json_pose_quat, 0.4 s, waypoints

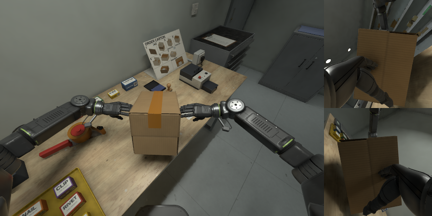R 498 -121 1048, 26 57 -78, -13 82 55, 81, tips 12 -10 103, 18 90 104, 4 90 106, -11 92 102, -23 88 85. L 507 165 1046, 21 -59 -78, 19 81 -56, 81, tips 12 10 103, 18 -89 104, 3 -90 105, -11 -91 102, -23 -88 86. Base. Head 0 49. Camera 132 0 1537, 66 0 -75, 0 -100 0
{"right": {"position": [0.498, -0.121, 1.048], "rotation": [0.143, -0.022, 0.944, 0.297], "gripper": 0.081, "thumb": [0.012, -0.010, 0.103], "index": [0.018, 0.090, 0.104], "middle": [0.004, 0.090, 0.106], "ring": [-0.011, 0.092, 0.102], "little": [-0.023, 0.088, 0.085]}, "left": {"position": [0.507, 0.165, 1.046], "rotation": [0.130, 0.058, 0.942, -0.304], "gripper": 0.081, "thumb": [0.012, 0.010, 0.103], "index": [0.018, -0.089, 0.104], "middle": [0.003, -0.090, 0.105], "ring": [-0.011, -0.091, 0.102], "little": [-0.023, -0.088, 0.086]}, "base": [0.000, 0.000, 0.000], "head": [0.000, 0.849]}

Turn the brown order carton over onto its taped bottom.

{"right": {"position": [0.466, -0.127, 1.066], "rotation": [0.000, 0.009, 0.952, 0.306], "index": [0.018, 0.095, 0.102], "middle": [0.003, 0.103, 0.101], "ring": [-0.010, 0.091, 0.102], "little": [-0.023, 0.088, 0.086]}, "left": {"position": [0.470, 0.148, 1.064], "rotation": [-0.007, 0.006, 0.953, -0.303], "thumb": [0.013, 0.010, 0.103], "index": [0.019, -0.099, 0.099], "middle": [0.002, -0.100, 0.103], "ring": [-0.010, -0.092, 0.101], "little": [-0.024, -0.088, 0.086]}, "base": [0.000, -0.001, -0.001], "head": [-0.017, 0.849]}
